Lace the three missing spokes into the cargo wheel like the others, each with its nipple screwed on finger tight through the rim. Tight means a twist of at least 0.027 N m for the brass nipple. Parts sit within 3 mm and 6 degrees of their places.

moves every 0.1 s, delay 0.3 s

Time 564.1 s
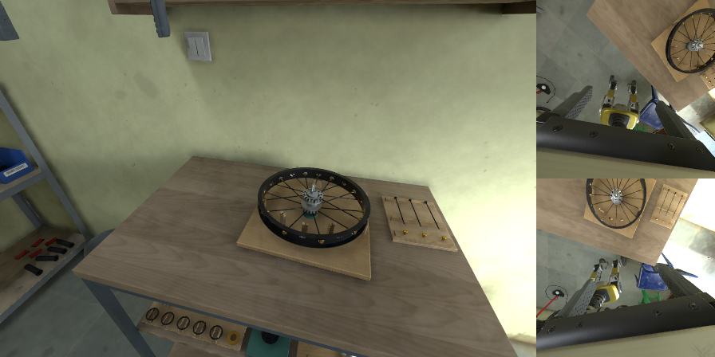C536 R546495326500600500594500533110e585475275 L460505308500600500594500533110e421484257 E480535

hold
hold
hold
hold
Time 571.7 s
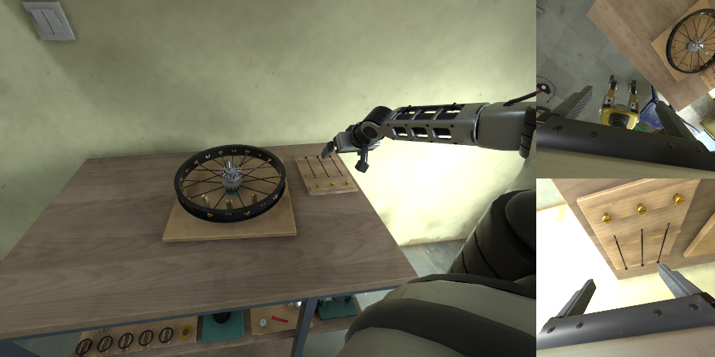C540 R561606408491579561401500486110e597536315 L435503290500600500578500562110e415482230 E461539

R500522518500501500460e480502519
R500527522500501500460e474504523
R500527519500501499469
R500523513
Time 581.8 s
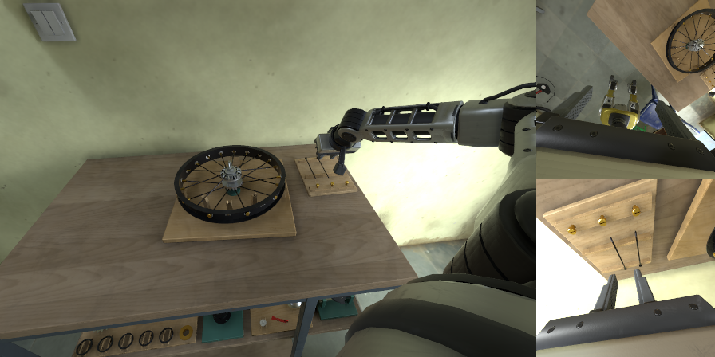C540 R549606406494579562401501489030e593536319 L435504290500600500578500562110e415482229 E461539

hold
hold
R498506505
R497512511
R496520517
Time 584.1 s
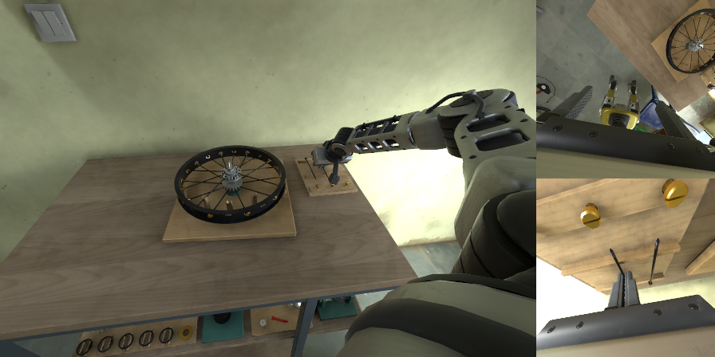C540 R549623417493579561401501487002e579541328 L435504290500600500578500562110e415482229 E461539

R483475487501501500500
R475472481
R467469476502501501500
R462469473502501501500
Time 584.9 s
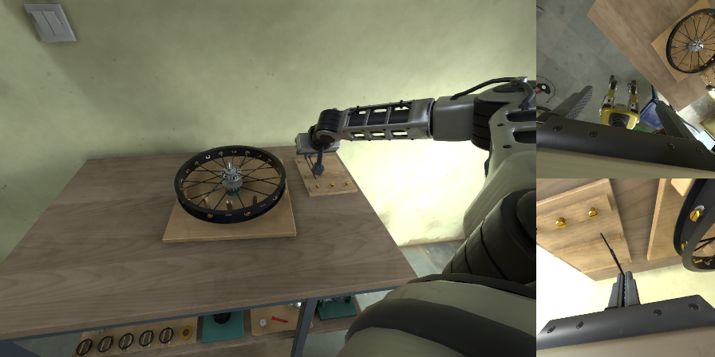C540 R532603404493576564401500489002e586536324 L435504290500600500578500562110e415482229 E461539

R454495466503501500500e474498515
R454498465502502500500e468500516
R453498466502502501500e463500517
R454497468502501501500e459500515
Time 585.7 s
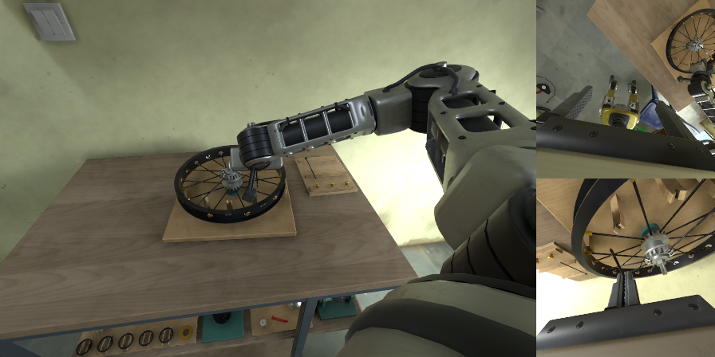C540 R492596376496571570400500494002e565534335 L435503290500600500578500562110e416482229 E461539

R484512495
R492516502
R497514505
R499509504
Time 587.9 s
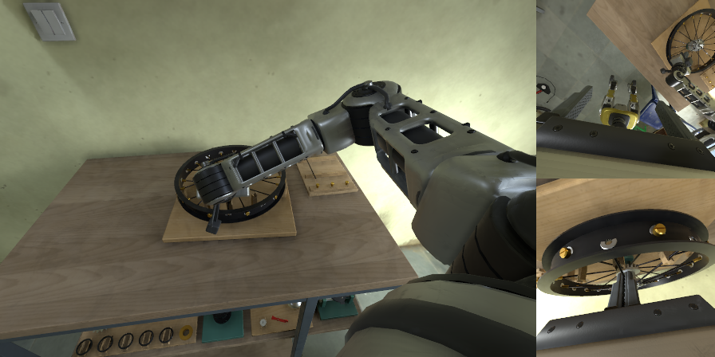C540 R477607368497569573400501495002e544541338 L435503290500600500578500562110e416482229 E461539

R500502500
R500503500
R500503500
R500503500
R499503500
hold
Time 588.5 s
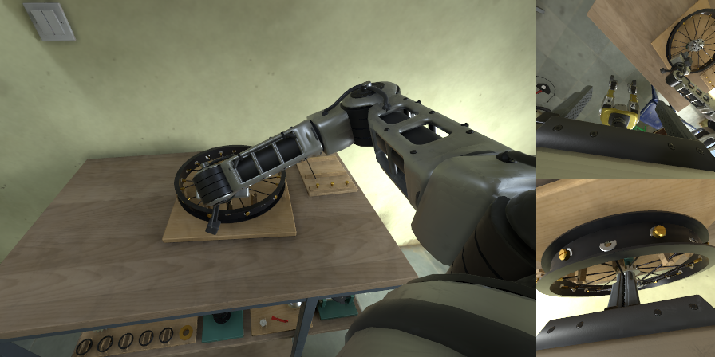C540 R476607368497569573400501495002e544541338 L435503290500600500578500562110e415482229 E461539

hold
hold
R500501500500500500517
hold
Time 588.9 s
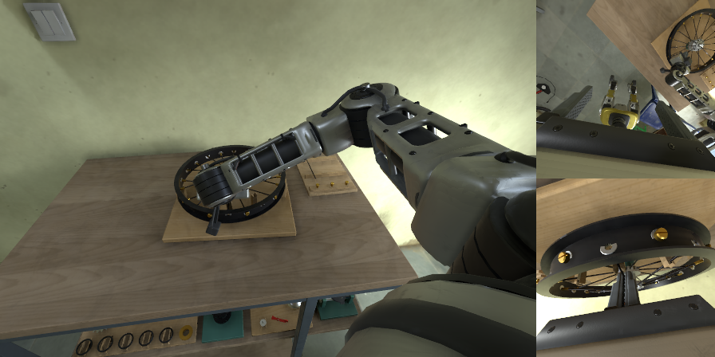C540 R476608368497568573400501495002e543542338 L435503290500600500578500562110e415482229 E461539

R500500500
hold
R500497500
R500494499
R500487496
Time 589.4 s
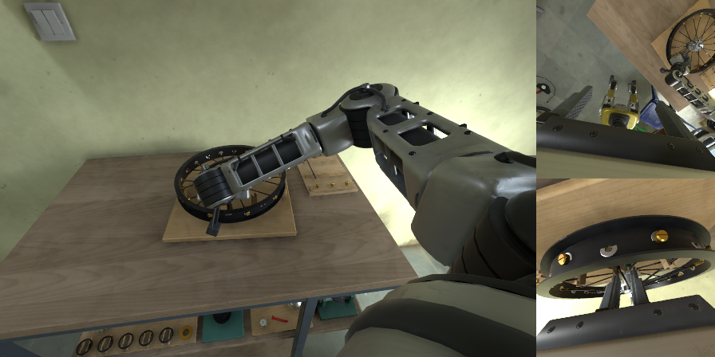C540 R476609368497569573400501495019e543542338 L435503290500600500578500562110e416482229 E461539

R500478492500500500505
R505471493500500500512e509484501
R513469498499499500500e518482500
R524475507498499500500e532485498
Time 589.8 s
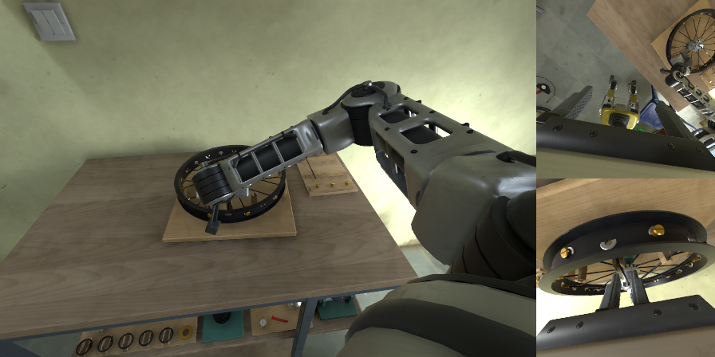C540 R476606367497568573400501495019e544541338 L435503290500600500578500562110e416482229 E461539

R535483519497499500500
R544491529497499500500
R550497534497499499500
R551500536497498499500
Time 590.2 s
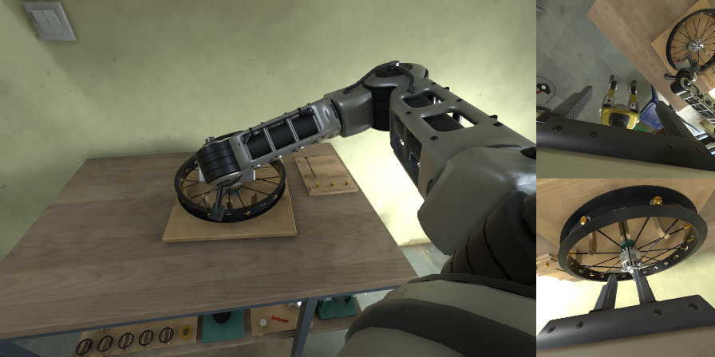C540 R480594365496569572400501494031e552534338 L435503290500600500578500562110e416481229 E461539

R550502537497498500500
R548505535497498500500
R546509533497498500500
R543515530497499500500
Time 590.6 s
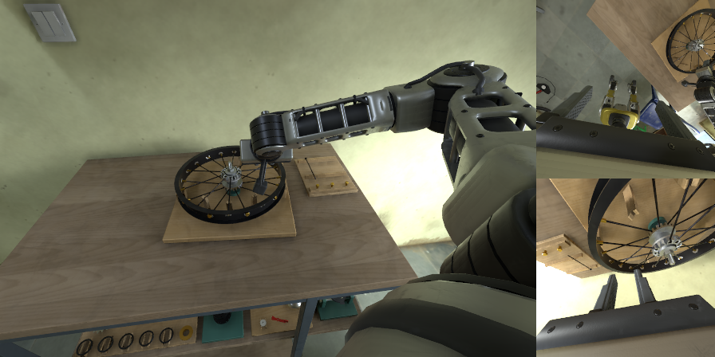C540 R503592380495573568400501492031e574533332 L435504290500600500578500562110e415482229 E461539

R540521528497499499500
R537524526497499499500
R533524522498499500500
R527520517499499500500
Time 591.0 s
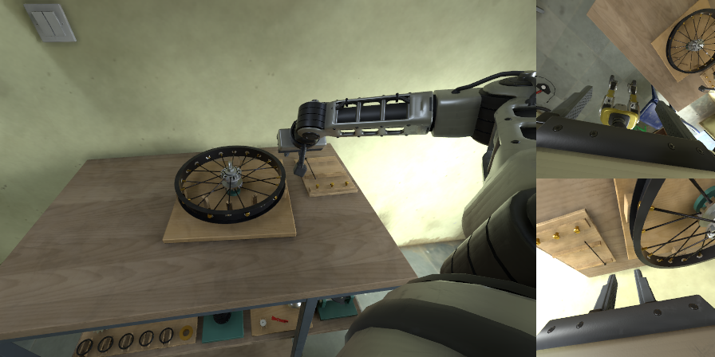C540 R521595393493576565401500489031e587535324 L435504290500600500578500562110e415482229 E461539

R518514513
R509507508
R503503503
R501500500499500500500
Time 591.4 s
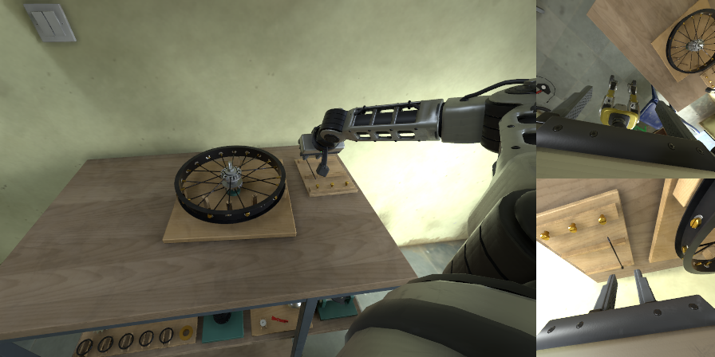C540 R537606404493578562401500487031e589536322 L435504290500600500578500562110e415482229 E461539

hold
hold
hold
R499506505
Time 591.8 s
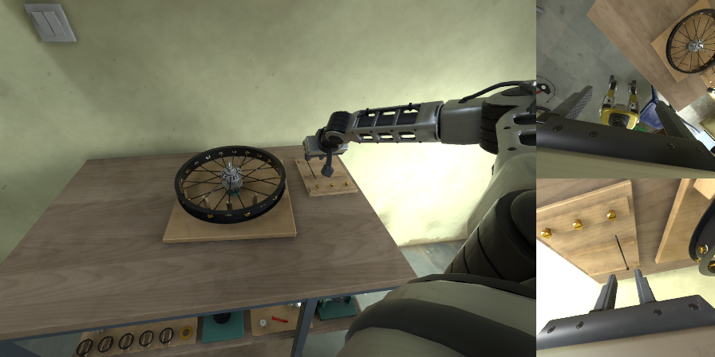C540 R540608406492579561401500487031e588537323 L435504290500600500578500562110e415482229 E461539

R499514510
R498522517e481503514
R497527521e475505515
R497524519e476507514
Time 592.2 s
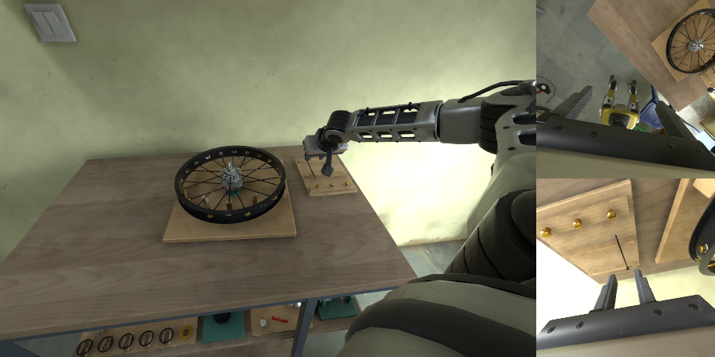C540 R540608406492579561401500487031e588537323 L435504290500600500578500562110e415482229 E461539

R499523511
R500516506
R501510502
R501504501
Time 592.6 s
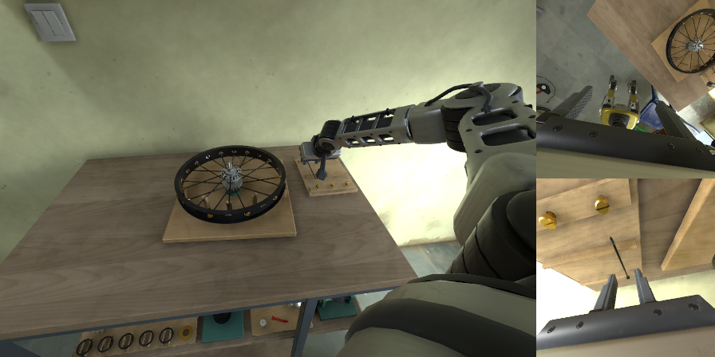C540 R539617413492579561401500487031e578539329 L435504290500600500578500562110e415482229 E461539

hold
hold
R500500500500500500470
hold
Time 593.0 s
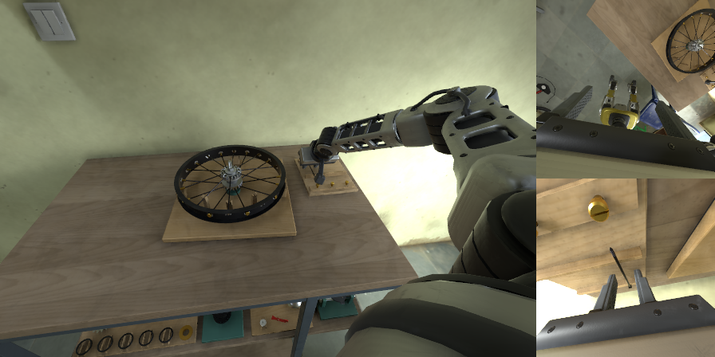C540 R539623416492579561401500487031e575541331 L435503290500600500578500562110e416482229 E461539

hold
hold
hold
hold
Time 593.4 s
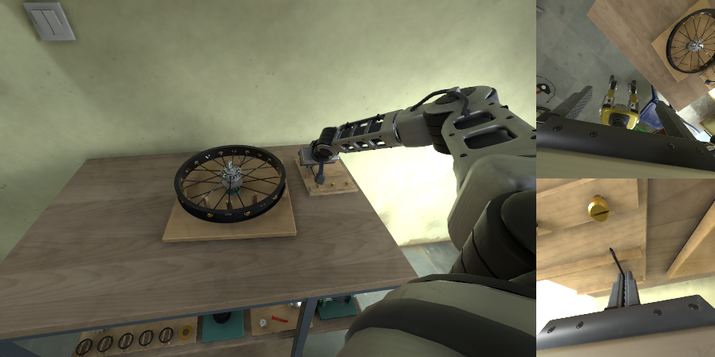C540 R539623416492579561401500487002e575541331 L435503290500600500578500562110e416482229 E461539

R500497500
R499493499
R496485496501499500500
R492477493501497500500
R485469486500495501500
R477465479501493501500
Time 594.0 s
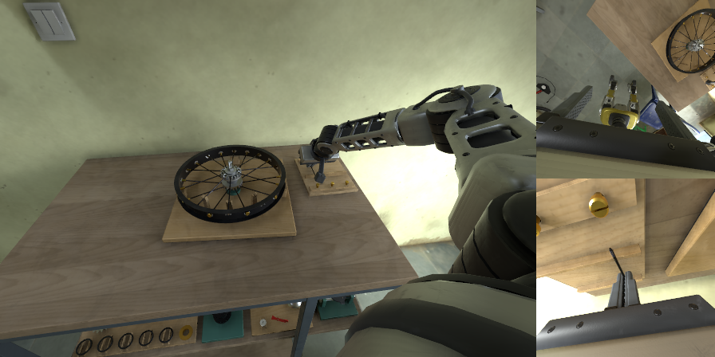C540 R539622416492579561401500487002e576540331 L435503290500600500578500562110e416482229 E461539

R469465472501490501500
R465469467501489501500
R461476463502488501500
R459484461503487502500
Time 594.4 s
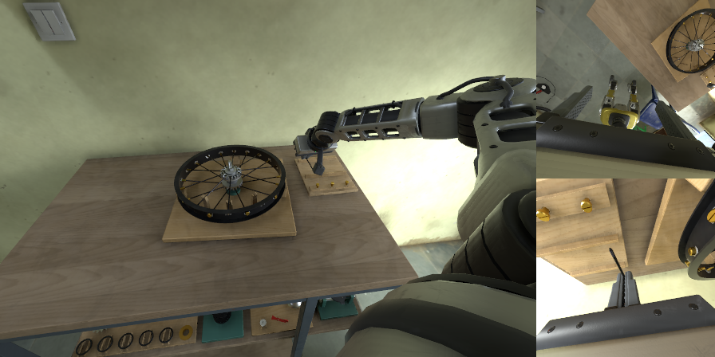C540 R532609410487578562402500480002e582536327 L435503290500600500578500562110e416482229 E461539

R457491458503486502500
R456495457503486502500e496498503
R455496458504486502500e492497506
R457496460504486502500
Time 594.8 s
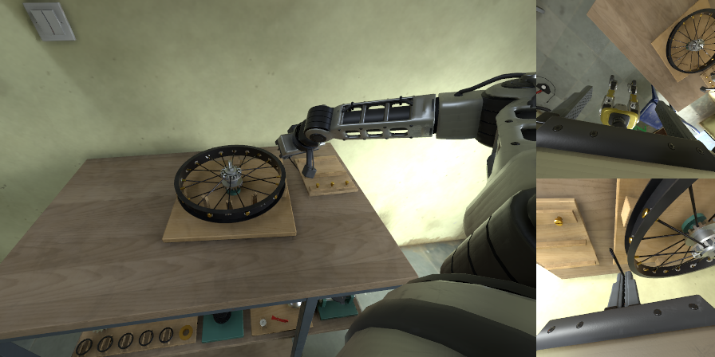C540 R514598392473575561408499461002e587535324 L435503290500600500578500562110e416482229 E461539

R464500467503489502500
R471505477502492501500
R478511489502495501500
R485515499501497501500
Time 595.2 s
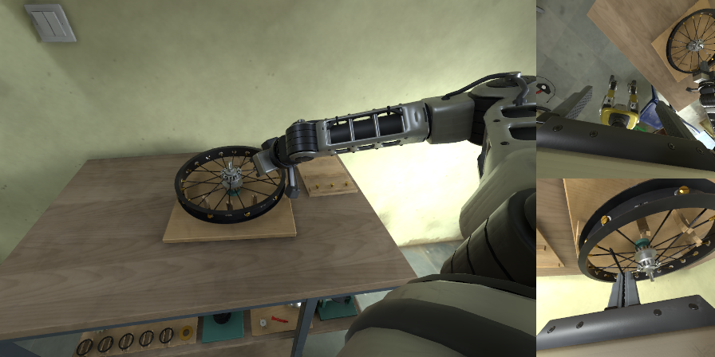C540 R495597375459571558418500443002e584535326 L435504290500600500578500562110e415482229 E461539

R492514503
R497509504
R499504502
hold
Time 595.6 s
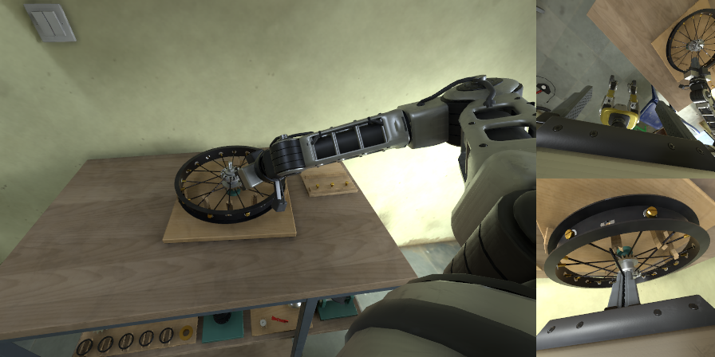C540 R486602371455569557422500437002e578537330 L435504290500600500578500562110e415482229 E461539

hold
R500500500
R500501500
R500503500
R500506499
R500507499
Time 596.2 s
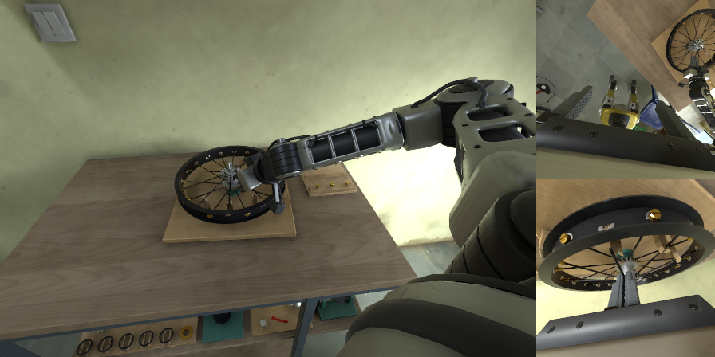C540 R486603372455569557422500437002e576538330 L435504290500600500578500562110e415482229 E461539

R501507499
R501505499
R500504499
R501503499
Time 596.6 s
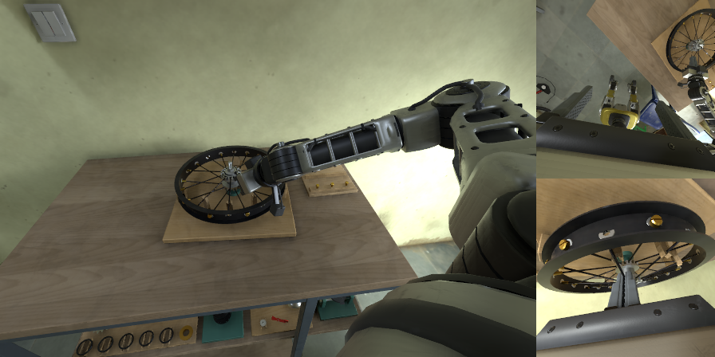C540 R486606372455569557422500437002e576539331 L435504290500600500578500562110e415482229 E461539

hold
R501501500
hold
hold
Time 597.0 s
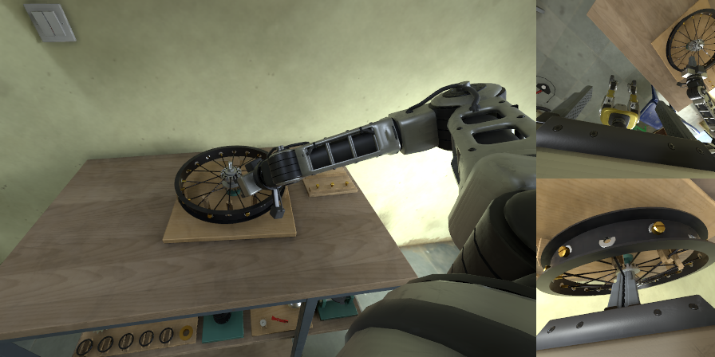C540 R486607371455569557422500437002e575539331 L435504290500600500578500562110e415482229 E461539

R500500499
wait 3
R500501500
R500502500
R500503500
R500503500
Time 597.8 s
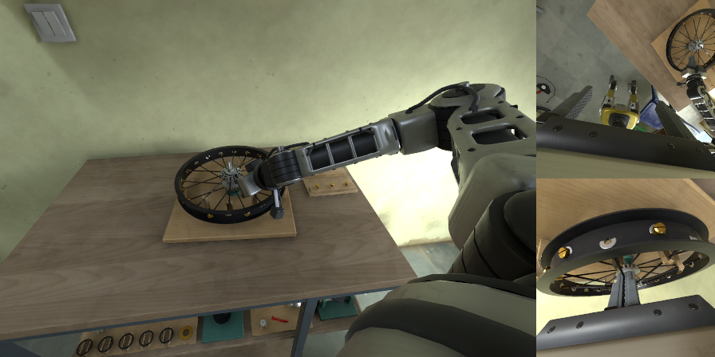C540 R486608372455569557422500437002e575539331 L435504290500600500578500562110e415482229 E461539

R500502500
hold
hold
R500500500500500499516
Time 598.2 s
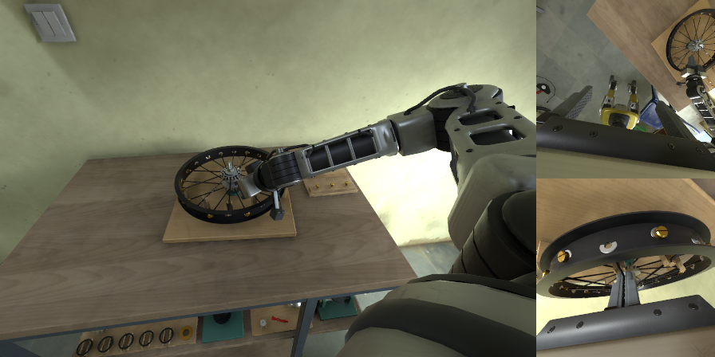C540 R486609372455569557422500437002e575540331 L435504290500600500578500562110e415482229 E461539

hold
hold
R500500500
R500499500
R500497499
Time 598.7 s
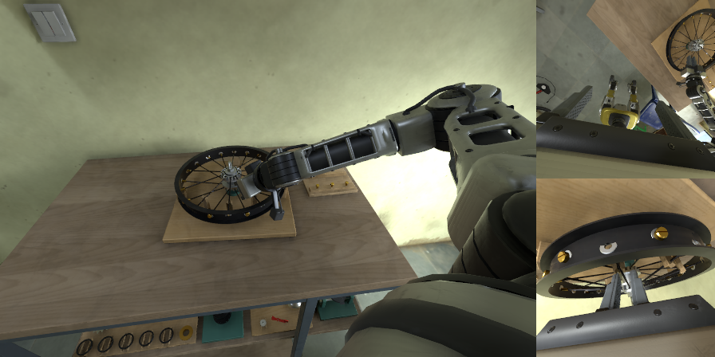C540 R486609372455569557422501437018e575540331 L435504290500600500578500562110e415482229 E461539

R501492499500500500504
R503484496
R506476494500500500509
R515474493500502500500
R525476495499505500500
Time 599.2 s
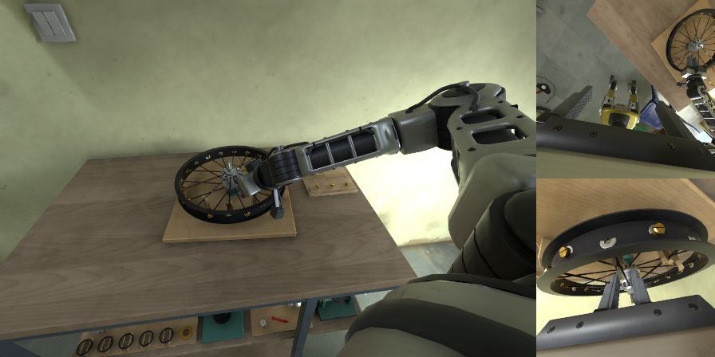C540 R486607371455569557422501437021e575539331 L435504290500600500578500562110e415482229 E461539

R537485501499509500500
R547495507499512499500
R555503511498515499500
R559507514498517499500
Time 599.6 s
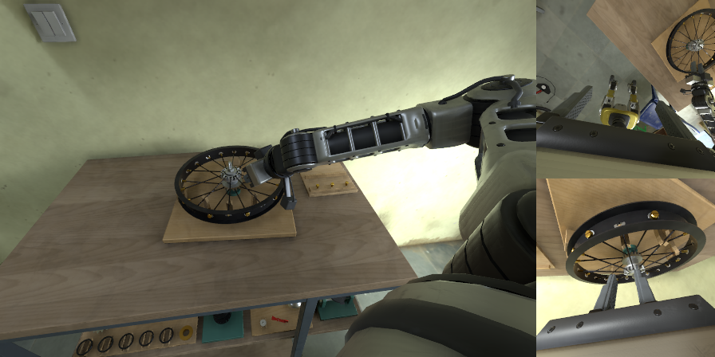C540 R494596369458569558419500442030e583536326 L435504290500600500578500562110e415482229 E461539

R561507515498518499500
R561505514499517499500e524503472
R558505513500517500500e520504473
R554508513500516500500e515504478
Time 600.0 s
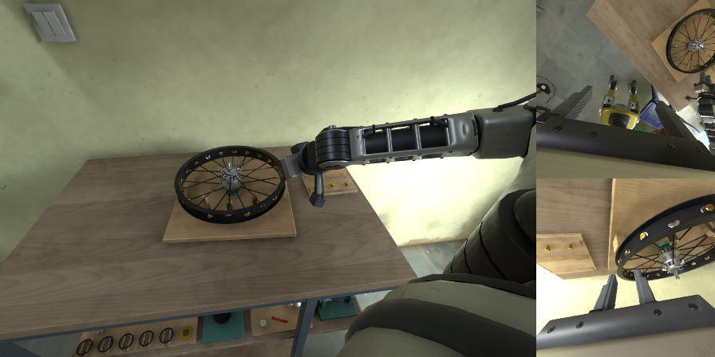C540 R518597373473571565408500462030e596536316 L435504290500600500578500562110e415482229 E461539

R551514513501515500500e510502484
R548519513501514499500e506501488
R543520511501512499500
R536517509501511500500
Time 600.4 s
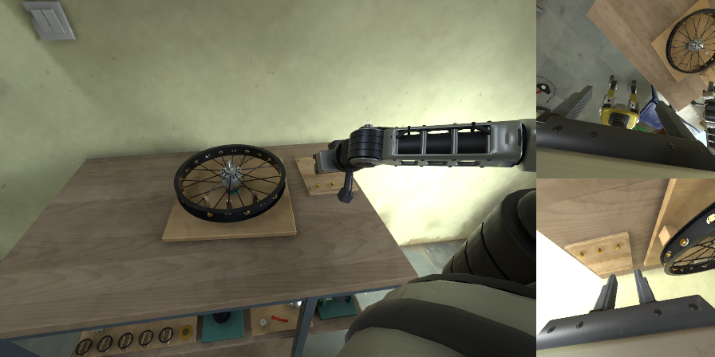C540 R540598378488572568402500483030e605536304 L435503290500600500578500562110e416481230 E461539

R526514505501508500500
R516508503501505500500
R507504501
hold
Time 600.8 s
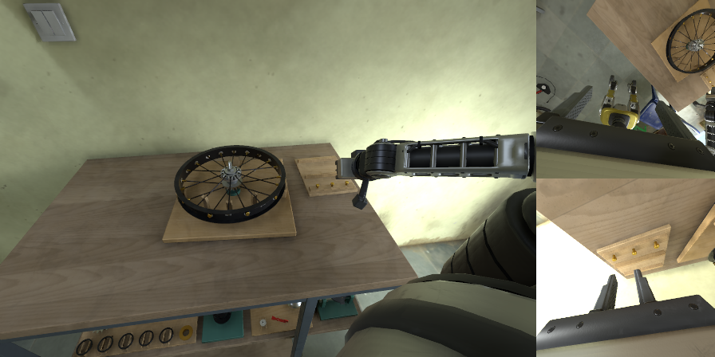C540 R561608383503571571400500503030e607537301 L435504290500600500578500562110e415482229 E461539

hold
hold
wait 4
R501503504500500500503
R503508510500500500496
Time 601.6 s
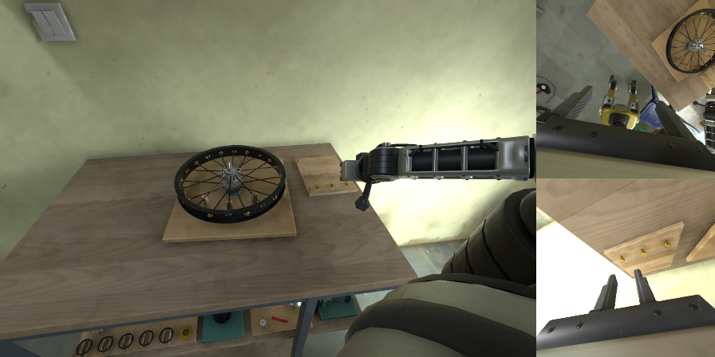C540 R563609383504570571400500506030e607537301 L435503290500600500578500562110e415482229 E461539

R504515516
R505519519
R504519516
R502516510
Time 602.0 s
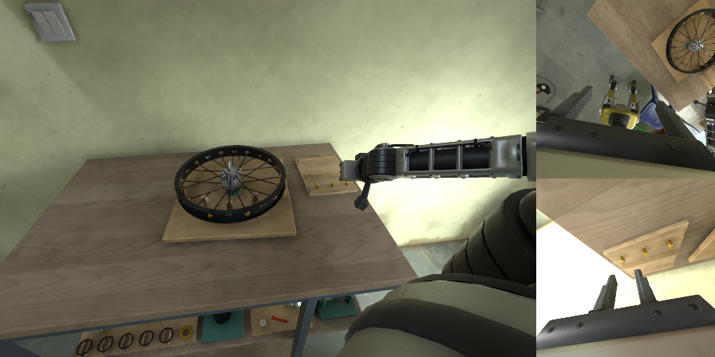C540 R564611385504570571400500506032e606537302 L435503290500600500578500562110e415482229 E461539

R500512505
R500508502
hold
hold
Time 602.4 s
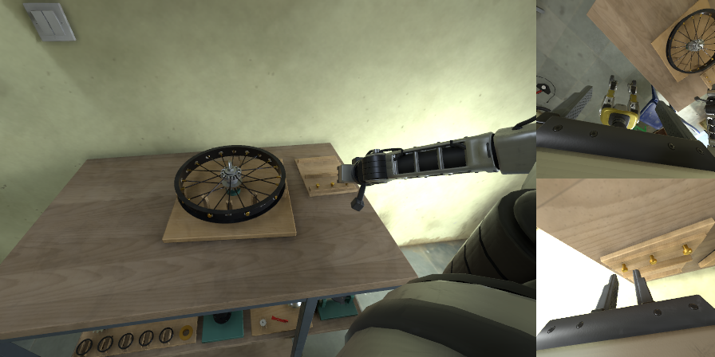C540 R565619392504570571400500506026e601537309 L435504290500600500578500562110e415482229 E461539

R501500500500500500474
hold
hold
hold
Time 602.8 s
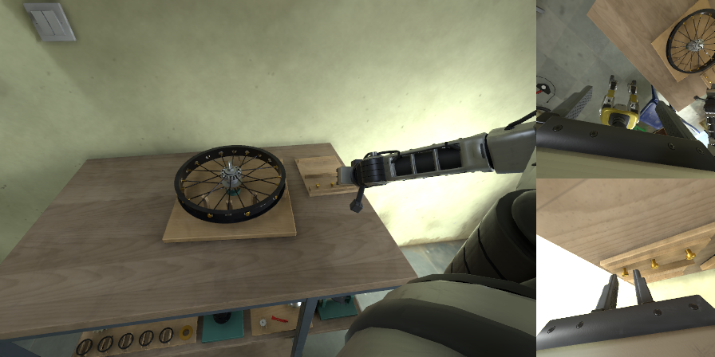C540 R565621392504570571400500506026e600537311 L435503290500600500578500562110e415482229 E461539

hold
hold
hold
hold
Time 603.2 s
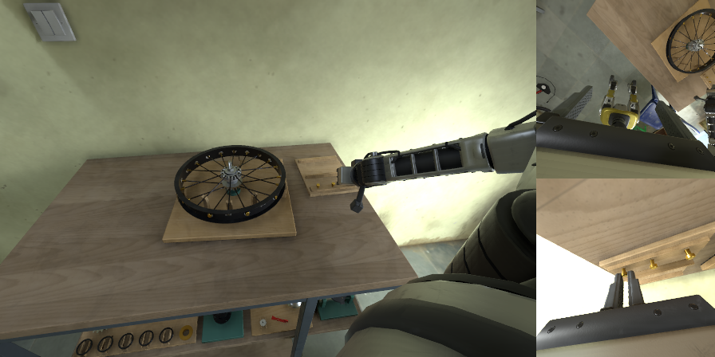C540 R566621393504570571400500506009e600537311 L435503290500600500578500562110e415482229 E461539

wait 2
R501497500
R501493500
R500485500
R499477499500501500500
R497470498500502502500
R492466497501505505500
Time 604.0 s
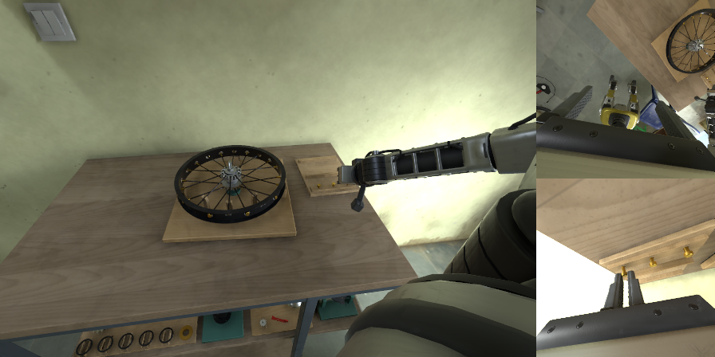C540 R566619392504570571400500506009e601537310 L435504290500600500578500562110e415482229 E461539

R479466491502513511500
R466470485503522517500
R455475481504529524500
R448480478505534528500
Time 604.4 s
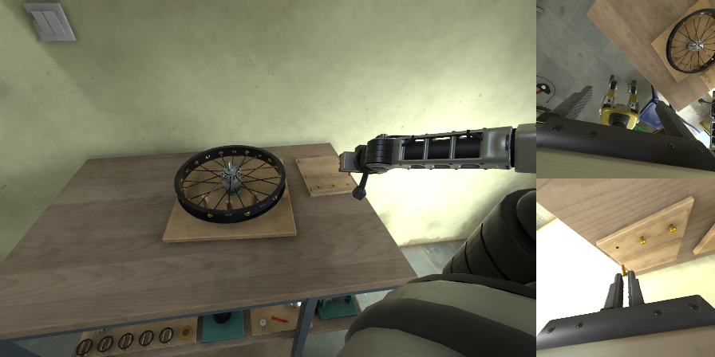C540 R564607392505570571401497510009e605537305 L435503290500600500578500562110e415482229 E461539

R446484476506537530500
R445487475506537531500
R444490475507537531500
R444492475509537531500e443496540
